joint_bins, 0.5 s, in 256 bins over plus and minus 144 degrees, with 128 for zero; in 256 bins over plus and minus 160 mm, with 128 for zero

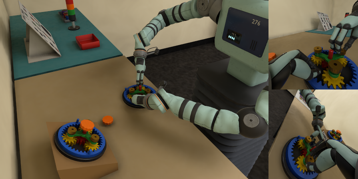R joints 11 66 -26 119 89 -53 -7, 379 -238 55, 8 10 -99, 57 81 13, 15, tips 12 26 104, 17 54 105, 4 53 104. L joints 49 13 -61 73 77 -38 41, 424 -158 14, -38 -58 -73, -83 56 -1, 0, tips 17 -33 104, 15 -42 103, 5 -36 59. Torso joints 331. Base. Camera 765 489 620, -35 -72 -60, -90 44 0

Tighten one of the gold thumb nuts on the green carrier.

121 113 133 140 91 104 181 39 126 120 130 128 134 130 128 130 128 128 128 128 128 128 128 128 0 128 128 128 128 129 128 128 128 128 127 128 128 128
